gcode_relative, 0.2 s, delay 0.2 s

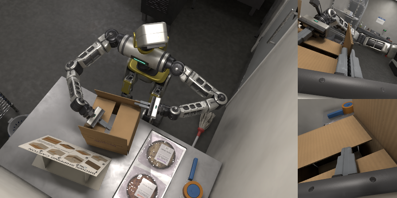R 538 41 211, 3 89 -46, 100 -3 0, 0. L 365 118 292, 21 -98 0, -96 -20 18, 3. Base. Camera 904 363 1562, -42 -14 -90, -45 89 7

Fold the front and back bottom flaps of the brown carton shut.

T1 G91 G1 X-0.9 Y-1.1 Z15.1 A-0.7 B0.0 C-0.1 S0.0
T2 G91 G1 X13.8 Y2.3 Z-7.9 A-2.2 B10.7 C-0.2 S0.0
